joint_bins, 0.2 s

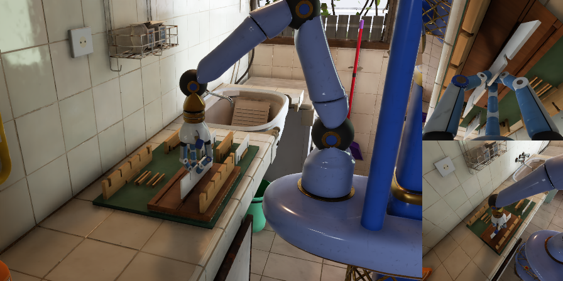R joints 0 13 18 118 -6 49 22, 422 107 87, 0 0 -100, 100 0 0, 0, tips 0 -10 146, 4 5 145, -6 4 145. Torso joints 524. Base. Camera 46 1035 592, 31 -87 -38, -94 -33 0

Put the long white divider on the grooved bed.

128 130 128 127 127 129 125 53 128 128 128 128 128 128 128 128 128 128 128 128 128
